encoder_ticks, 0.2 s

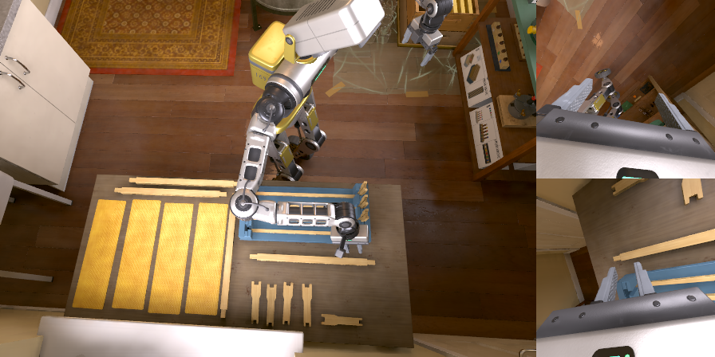R joints 71 72 -72 104 -116 74 98, 500 -400 171, 43 -14 -89, -83 -46 -32, 30. L joints 119 85 -104 122 -80 101 -82, 329 360 251, 0 0 -100, 87 -50 0, 110. Torso joints 451. Base. Camera 378 -642 1293, -22 25 -94, 83 55 -5
2852,2872,1230,3234,723,2890,3161,30,3400,3012,860,3433,1136,3194,1113,110,451,0,0,2048

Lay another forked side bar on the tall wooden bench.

2890,2788,1235,3247,739,3033,3198,30,3400,3013,859,3434,1136,3194,1112,110,451,0,0,2048
